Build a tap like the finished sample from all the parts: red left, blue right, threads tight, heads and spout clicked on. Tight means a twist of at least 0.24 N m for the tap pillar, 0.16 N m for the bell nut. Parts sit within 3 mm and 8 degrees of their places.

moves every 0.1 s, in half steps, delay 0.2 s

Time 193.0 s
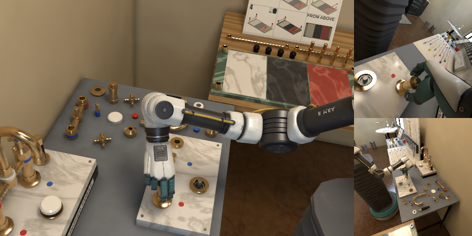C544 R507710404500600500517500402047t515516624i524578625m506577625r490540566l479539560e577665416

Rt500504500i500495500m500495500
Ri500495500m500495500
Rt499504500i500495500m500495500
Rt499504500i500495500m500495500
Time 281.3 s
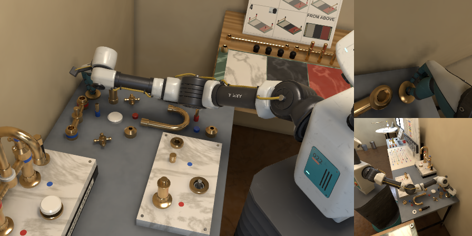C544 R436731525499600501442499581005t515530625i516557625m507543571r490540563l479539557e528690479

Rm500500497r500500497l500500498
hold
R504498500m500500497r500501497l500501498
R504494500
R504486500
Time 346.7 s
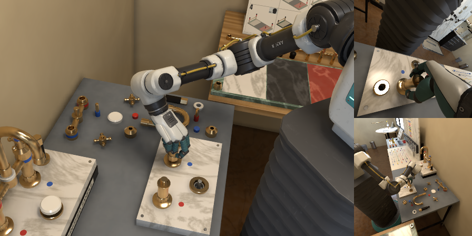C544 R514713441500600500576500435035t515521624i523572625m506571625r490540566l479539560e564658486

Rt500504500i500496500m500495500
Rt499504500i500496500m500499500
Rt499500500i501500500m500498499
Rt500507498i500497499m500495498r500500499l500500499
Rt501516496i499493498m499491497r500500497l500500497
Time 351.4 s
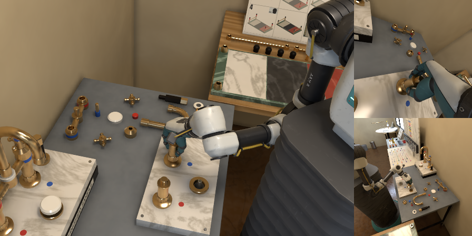C544 R514713440500600499447501585022t516528624i523565625m506564625r490543555l478542551e602681445

hold
hold
hold
hold
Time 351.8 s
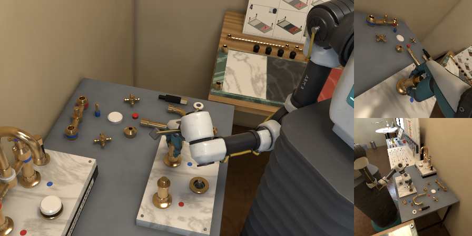C544 R514713440500600500473500596022t516528624i523565625m506564625r490543555l478542551e596682440

Rt501513496i499493498m500494498
R500496500t500502500i500499500m500499500
Rt500498500i500502500m500502500
Rt500497500i500504500m500504500
Rt500494500i500509500m500510500r500499501l500499501
Rt500485499i500514500m500517499r500499502l501497503
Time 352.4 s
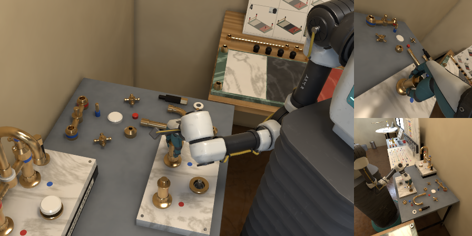C544 R514713441500600500473500596025t515525624i524566625m506565626r490543555l478542551e595681441

Rt500487500m500513500r500498506l500499504
Rt500492500i500507500r500499504l501498504
Rt500499500r500498507l501499505
Rt500501500r500499505l500500503
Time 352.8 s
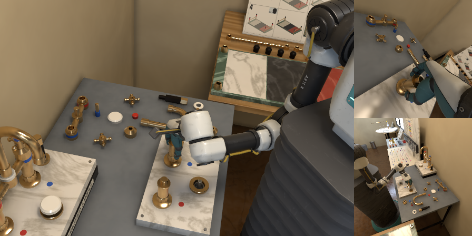C544 R514713441500600500473500596046t515516624i524577625m506577625r490542557l478540552e595681441

R502498498500496500500l500500503
R502498498500486500500r500500502
R502498498500472500500
R502498498500458500500l501500501
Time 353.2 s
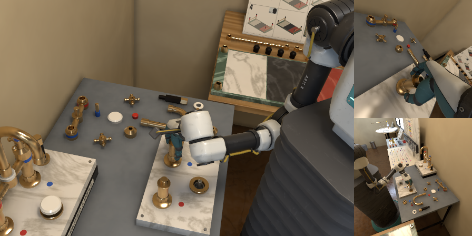C544 R514713441500600500472500596054t515512624i524581625m506581625r490540565l478540558e596681441

R500498498500440500500
R500498498500416500500
R500496500500396500500
R500496500498388502500
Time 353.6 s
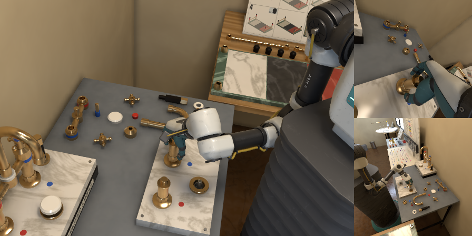C544 R514713440501600500447501585054t515512624i524581625m506581625r490540566l479539559e602681445

R500496498498388502500
R500498496498390500500
R500498494500396500500
R498498494498402500500
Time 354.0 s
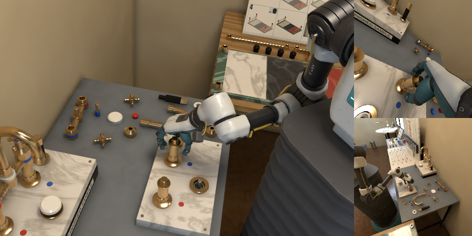C544 R514713441501600500404501527054t515512624i524581625m506581625r490540566l479539559e609674469

R498496496498406500500
R500496496498412500500
R500498496498420498500
R498498496498430498500
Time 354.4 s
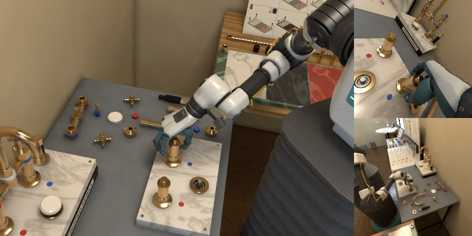C544 R514713441500600501408501460054t515512624i524581625m506581625r490540566l479539559e598652500

R498496498500438500500
R498498498500440500500
R498500498500442500500
R498498498500444500500
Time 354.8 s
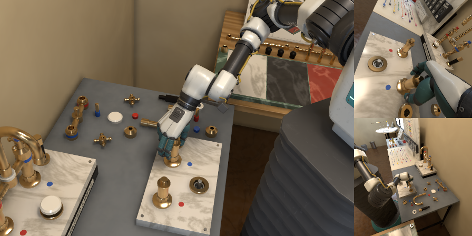C544 R514713441500600500435501424054t515512624i524581625m506581625r490540566l479539559e579630512

R498498498500446500500
R500498498500446498500
R502496496500444498500
R504496496500438498500
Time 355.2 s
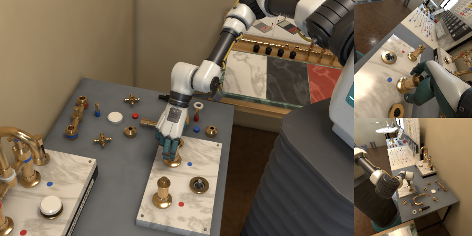C544 R514713441500600501473501404054t515512624i524581625m506581625r490540566l479539559e567623512

R502496496500434500500
R502496494500426500500
R500496496500420498500
R500496496500416498500
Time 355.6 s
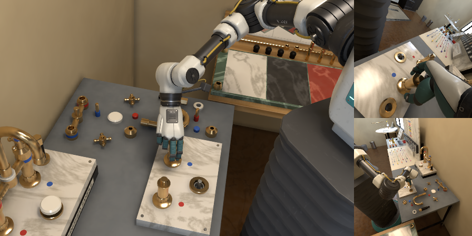C544 R514713441500600501514501401054t515512624i524581625m506581625r490540566l479539559e567634507

R500496498500422498500
R500498498502436500500
R500498500502462500500
R500498500502484500500
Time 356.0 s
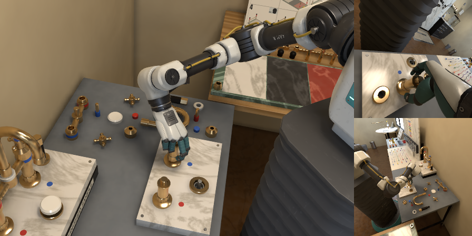C544 R514713441500600499564500423054t515512624i524581625m506581625r490540566l479539559e565653492

hold
R502498500502500500500
hold
Rt500505500i500495500m500495500
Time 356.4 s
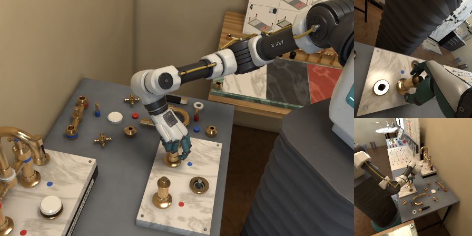C544 R513713441500600500576500435054t515512624i524581625m506581625r490540566l479539559e563657487

hold
Rt500505500i500495500m500495500
R500498498t500504500i500495500m500495500
Rt500504500i500495500m500495500
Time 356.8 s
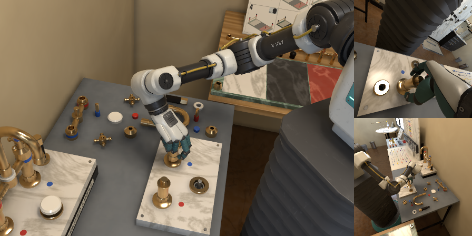C544 R514713441500600500576500435050t515514624i524579625m506579625r490540566l479539559e564657486

Ri500495500m500495500
Rt500504500i500495500m500495500
Ri500495500m500495500
Rt500504500i500495500m500495500
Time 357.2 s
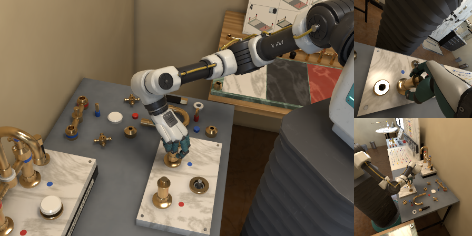C544 R513713441500600500576500435037t515520624i524572625m506572625r490540566l479539559e563658486

Rt500504500i500495500m500495500
Rt500504500i501500500m500495500
Rt500504500i500501500m501500500
Rt499504500
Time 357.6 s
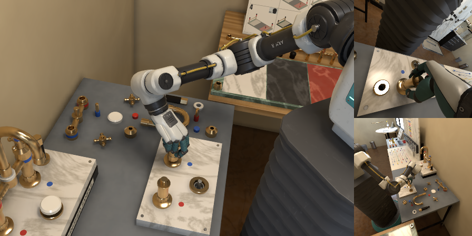C544 R513713441500600500576500435029t515523624i524567625m506567625r490540566l479539559e563658486

Rt500502500i499497500m500497499
Rt501510497i499493498m499491497r500500498l500500499
Rt502518495i499488497m499487495r500500497l500500497
Rt501515495i499491497m500489496
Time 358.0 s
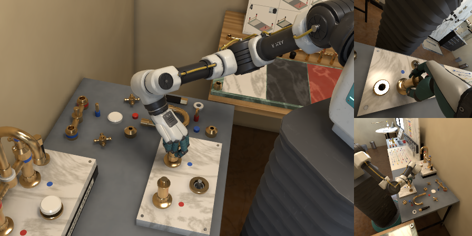C544 R513713441500600500576500435025t515527624i524567626m506566626r490540566l479539559e563658486

Rt501514496m500491496r500500497
Ri499493498m500491497r500500497l501500498
Rt501515496l501501498
Rt501517495i499491498m500490496r500500497l500501498
Rt502520493i498489497m499488495l500500498
R502498500500504500500t501518495i498491498m499489496r500501497l500500498
R502500500500512500500t501515496i499492498m499490496l500501498
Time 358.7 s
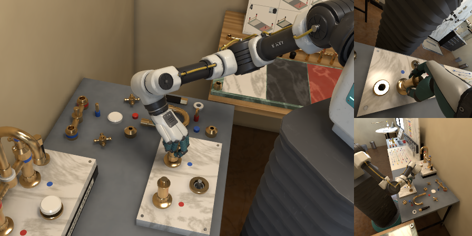C544 R514713441500600500576500435023t516528624i524565625m506565625r490540560l479540555e564658486

R502500500500524500500t501513497i499493498m500491497r500501498l500501498
R502500498500538500500t502516495i499492497m500490496r500501498
R502500500502558500500t503518495i499491498m500489496l500501499
R500500500500576500500t503521493i499490497m500488495r499501499
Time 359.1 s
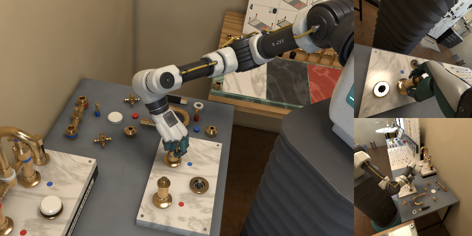C544 R514713441500600500571500429022t515528624i524565625m505565625r490541558l479541552e564656489

R500500498500580500500r499502499
R500500498500574500500i498490497
R502500498500562500500t503520494
R502500498500556502500
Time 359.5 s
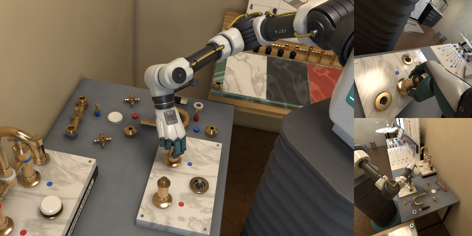C544 R514713441500600501539500408022t515528624i524565625m506565625r490542556l478542551e567642502

R500500500500552502500
R500500500500552500500
R500500498500550500500
R500500498500550500500
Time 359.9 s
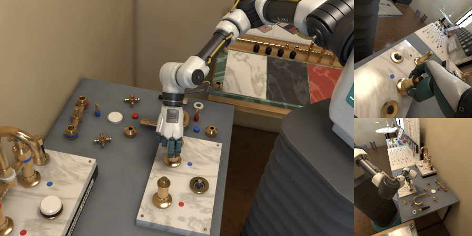C544 R514713441500600501498501400022t515528624i524565625m506564625r490543556l478542551e567627510

R502500498500550500500
R502500500500552500500
R500500500500552502500
R502500500500550502500
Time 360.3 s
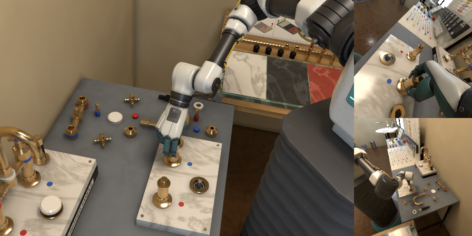C544 R514713441501600501465501406022t515528624i524565625m506564625r490543556l478542551e570624512

R502500498500552500500
R500500498500554500500
R500500498502564500500
R500500498502574500500
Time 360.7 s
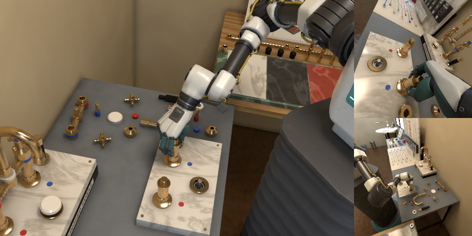C544 R514713441500600500432500427022t515528624i524565625m506564625r490543556l478542551e582634511

R500500498502582500500
R500500498500586500500
R500500496500588500500
R500500496502588500500
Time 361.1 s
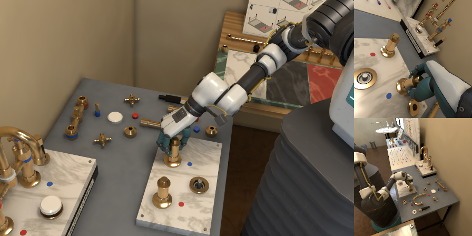C544 R514713441501600500409500460022t516528624i524565625m506564625r490543556l478542551e599654498

R498500496502590500500
R498500496502590500500
R498500498502590498500
R498500498502588498500
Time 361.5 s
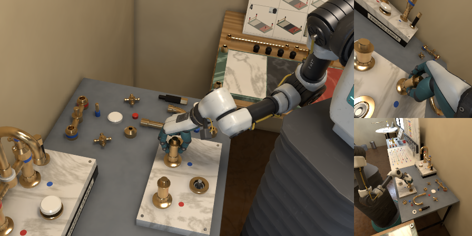C544 R514713440500600499402500519022t516528624i524565625m506564625r490543556l478542551e610674469

R498500498502588500500
R498500498502588500500t504521493m500489496
R498500498500574500500
R498500498500556500500
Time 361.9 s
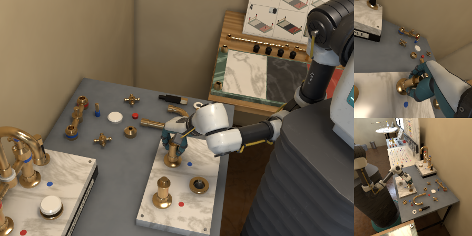C544 R514713440500600499436501577022t515528624i524565625m506564625r490543556l478542551e604680448

R498500498500532500500
hold
hold
hold
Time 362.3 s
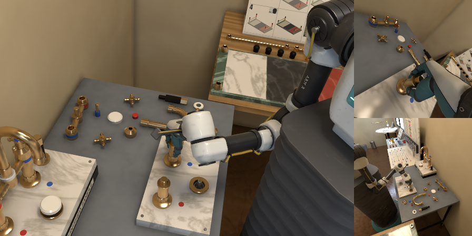C544 R514713440500600500472500596022t516528624i524565625m506564625r490543556l478542551e596681440

hold
Rt502512497i499494498m500494498
Rt500501500i500499500m500499500
Rt500498500i500502500m500502500
Rt500496500i500504500m500504500
Rt500492500i500509500m500511500r500499502l500499501
Rt500484500i500515500m500518499r500498504l501498503
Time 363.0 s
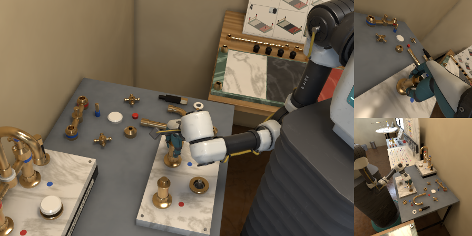C544 R514713440500600499473501596026t516526624i524566625m506566626r490543556l478542551e596681440

Rt500489500i500512500m500513500r501497505l501498506
Rr500499506l500500504
Rt499499500l500499503
Rm500499500r500500504l500500502
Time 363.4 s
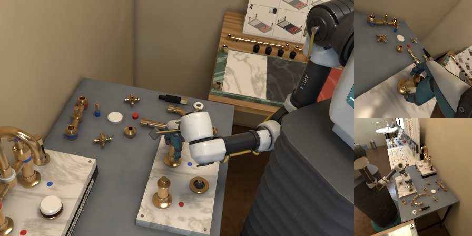C544 R513714440500600499473501596054t516513624i524580625m506582625r490540560l479540555e595681440

R500498498500496500500r500500502
R500496498500484500500r500500502l500500502
R502496498502470500500
R502496500502456500500r500500501
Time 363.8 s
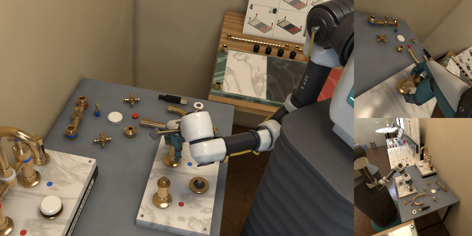C544 R513714440500600499472501596055t515512624i524581625m506582625r490540564l478540558e596681441

R502498500500438500500
R500498500500414500500l501500501
R500498498500396500500
R500496498500388500500
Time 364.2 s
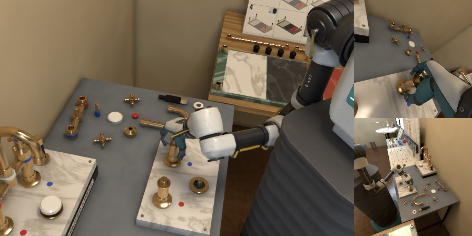C544 R513714440500600500445500584054t515512624i524581625m506581625r490541566l478540559e602681445

R500496498498388500500
R500496498498394500500
R500498496498398500500
R500498496498402500500
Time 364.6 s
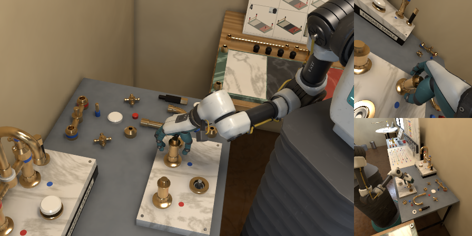C544 R514713441501600501401501517054t515512624i524581625m506581625r490541566l479539560e609674469

R502498496498404500500
R502496496498412500500
R500496496498420500500
R498498496500430498500
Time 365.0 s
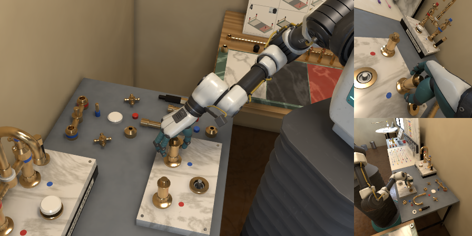C544 R514714441500600501409501459054t515512624i524581625m506581625r490541566l479539560e598652500

R498498498500436498500
R498500498500440500500
R498500498500444500500
R498498496500444500500
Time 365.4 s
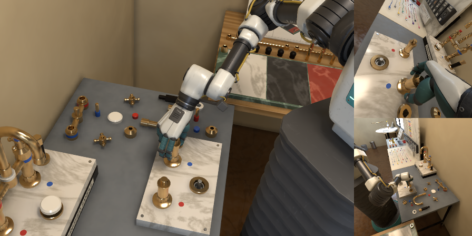C544 R514713441500600501444501417054t515512624i524581625m506581625r490541566l479539560e579631512

R500496498500444498500
R500496498500444498500
R502496496500442500500
R502496494498436500500
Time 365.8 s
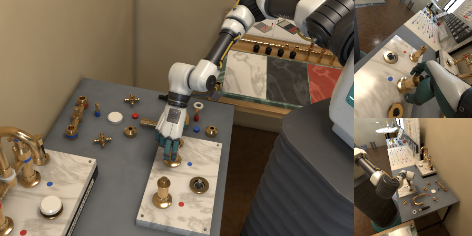C544 R514714441500600501479501402054t515512624i524581625m506581625r490541566l479539560e568624511

R502496496498430498500
R500496496500422498500
R500498496500416500500
R500498498502414500500
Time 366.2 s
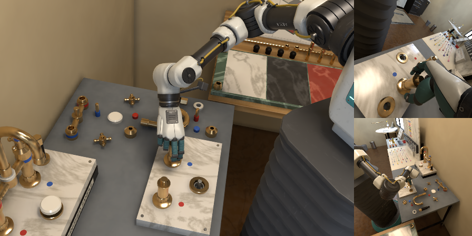C544 R514713441500600500523500403054t515512624i524581625m506581625r490541566l479539560e568636506

R500498498502424498500
R500498500502442498500
R500498500502468500500
hold
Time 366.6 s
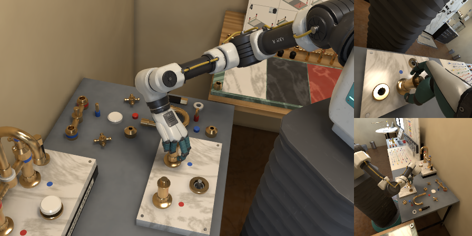C544 R514713441500600499570500429054t515512624i524581625m506581625r490541566l479539560e565654491

R502498500502498500500
hold
hold
Rt500503500i500497500m500497500
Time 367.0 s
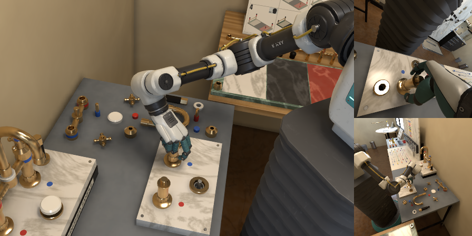C544 R514713441500600500576500436054t515512624i524581625m506581625r490541566l479539560e564658486

Rt500505500i500495500m500495500
Rt500505500m500495500
Rt500504500i500495500m500495500
Rt500504500i500495500m500495500
Rt500504500i500495500m500495500
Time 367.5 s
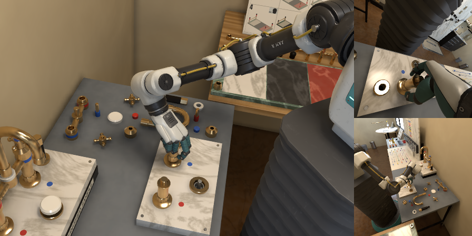C544 R514713441500600500576500435045t515516624i524577625m506577625r490541566l479539560e564658486

Rt500504500i500495500m500495500
Rt500504500i500495500m500495500
Rt500504500i500495500m500495500
Rt500504500i500495500m500495500
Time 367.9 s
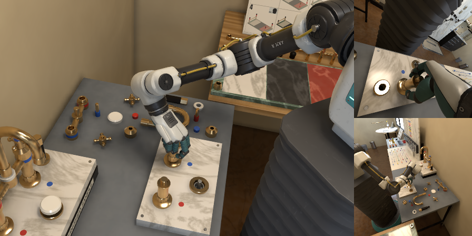C544 R514713441500600500576500435035t515521624i524571625m506570625r490541566l479539560e564658486

Rt500504500i500495500m500495500
Rt500504500i500495500m500499500
Rt500504500i499500500
Rt500505499i499497499m500496498
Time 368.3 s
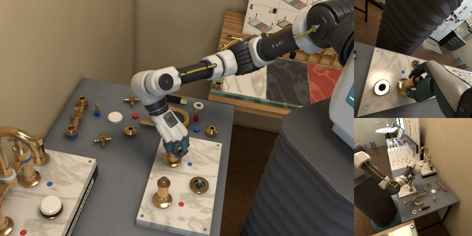C544 R514713441500600500576500435026t515525624i524566626m506566626r490541566l479539560e564658486

Rt501513497i498493498m500491497r500500498l500500498
Rt502521493i498488496m499487495r500500497
Rt502521493i498488496m499487495l500500497
Rt502522493i498487496m499487495r500500497
Rr500500497l501500498
Rl501501498
Rr500500497l501501498
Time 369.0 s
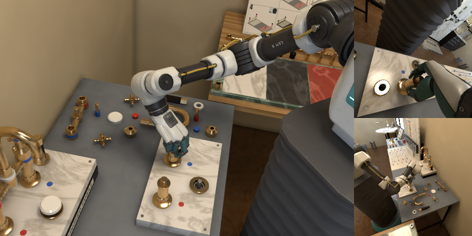C544 R514714441500600500576500435022t515527624i524564625m506565625r490540562l479540557e564658486

hold
R500498498500502500500r500501497l500500498
R500498498500508500500
R500498498500516500500r500501498l500500498
R500500498500528500500
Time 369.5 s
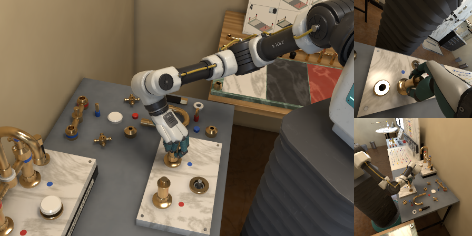C544 R514714441500600500576500435022t515527624i524564625m506565625r490541559l479540554e564658486

R500500498500542500500
R500500498502564500500r499501499l500501499
R500498498500578500500
R500498500500578500500
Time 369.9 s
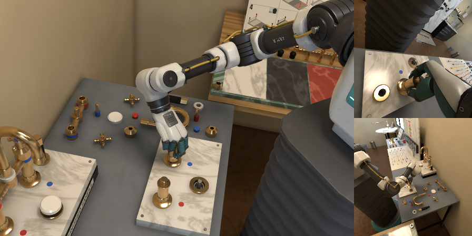C544 R514714441500600500559500420022t515527624i524564625m506565625r490542557l479540552e565653492

R500498500500570502500
R500498498500560502500
R500500498500554500500
R500500498500552500500
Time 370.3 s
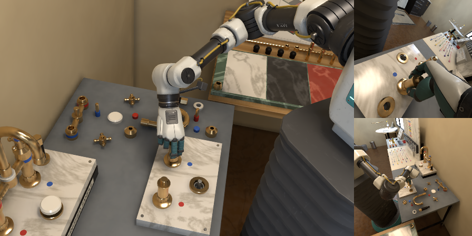C544 R514714441500600501513501401022t514528624i524564625m506565625r490542557l478541552e568637505

R500500498500550500500
R500500498500550500500
R500500498500550500500
R502498498500550502500
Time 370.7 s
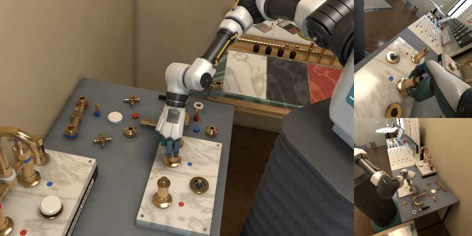C544 R514714441501600500482501402022t514527624i524564625m506564625r490542557l478541552e568626511

R502498498500550502500
R502498498502550500500
R500498498502550500500
R500498498502552500500
